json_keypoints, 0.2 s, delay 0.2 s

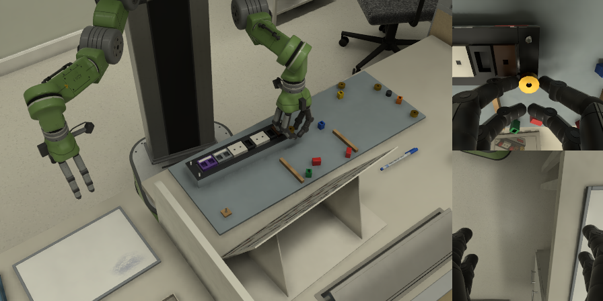R 407 -428 92, 0 0 -100, 97 25 0, 126, tips 18 -74 147, 18 74 147, -18 74 147, -18 -74 147. L 477 186 69, 14 1 -99, -12 99 -1, 21, tips 19 20 146, 18 -18 146, -18 -9 143, -18 8 144. Base. Camera 1370 -361 1129, -63 24 -74, 37 93 -2
{"right": {"points": [406.9, -428.1, 211.9, 336.6, -446.5, 91.7, 477.9, -409.3, 92.1], "thumb": [18.4, -73.8, 146.7], "index": [18.4, 73.7, 146.7], "middle": [-18.4, 73.7, 146.7], "ring": [-18.4, -73.7, 146.7]}, "left": {"points": [459.2, 184.6, 187.3, 474.0, 206.3, 68.4, 479.1, 165.3, 68.8], "thumb": [18.8, 19.6, 146.4], "index": [18.4, -17.7, 145.7], "middle": [-18.4, -8.6, 143.5], "ring": [-18.4, 8.0, 143.6]}, "base": [0.0, 0.0, 0.000]}

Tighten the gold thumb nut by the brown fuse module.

{"right": {"index": [18.4, 73.6, 146.7], "middle": [-18.4, 73.6, 146.7], "ring": [-18.4, -73.6, 146.7]}, "left": {"points": [459.7, 184.8, 188.0, 456.6, 212.3, 69.2, 485.6, 180.5, 68.9], "thumb": [18.8, 19.4, 145.4], "index": [18.4, -19.9, 145.7], "middle": [-18.4, -13.2, 144.0], "ring": [-18.4, 13.1, 144.1]}, "base": [0.0, -0.1, 0.000]}
